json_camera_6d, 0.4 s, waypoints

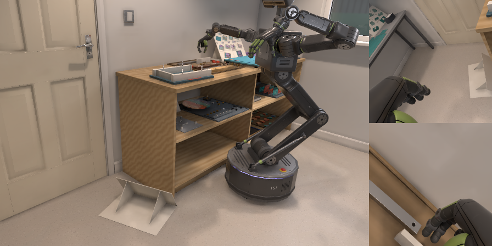R 150 -606 2418, -4 93 36, -83 -24 51, 26, tips 15 26 124, 23 67 126, 6 67 125, -10 40 66, -22 39 59. L 378 -330 1398, -3 93 36, 99 -1 13, 96, tips 15 12 123, 21 -106 124, 4 -106 125, -13 -107 122, -28 -104 102. Base. Camera 1254, 3 -93 -37
{"right": {"position": [0.150, -0.606, 2.418], "rotation": [-0.561, 0.280, -0.779, -0.826, -0.237, 0.511], "gripper": 0.026, "thumb": [0.015, 0.026, 0.124], "index": [0.023, 0.067, 0.126], "middle": [0.006, 0.067, 0.125], "ring": [-0.010, 0.040, 0.066], "little": [-0.022, 0.039, 0.059]}, "left": {"position": [0.378, -0.330, 1.398], "rotation": [-0.123, -0.366, 0.923, 0.992, -0.014, 0.127], "gripper": 0.096, "thumb": [0.015, 0.012, 0.123], "index": [0.021, -0.106, 0.124], "middle": [0.004, -0.106, 0.125], "ring": [-0.013, -0.107, 0.122], "little": [-0.028, -0.104, 0.102]}, "base": [0.000, 0.000, 0.000]}

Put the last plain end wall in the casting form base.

{"right": {"position": [0.168, -0.612, 2.475], "rotation": [-0.680, 0.246, -0.691, -0.733, -0.274, 0.623], "gripper": 0.026, "thumb": [0.015, 0.026, 0.124], "index": [0.023, 0.068, 0.126], "middle": [0.006, 0.068, 0.126], "ring": [-0.010, 0.040, 0.066], "little": [-0.021, 0.039, 0.059]}, "left": {"position": [0.379, -0.330, 1.398], "rotation": [-0.123, -0.365, 0.923, 0.992, -0.014, 0.127], "gripper": 0.096, "thumb": [0.015, 0.012, 0.123], "index": [0.021, -0.106, 0.124], "middle": [0.004, -0.106, 0.125], "ring": [-0.013, -0.107, 0.122], "little": [-0.028, -0.104, 0.102]}, "base": [0.000, 0.000, 0.000]}
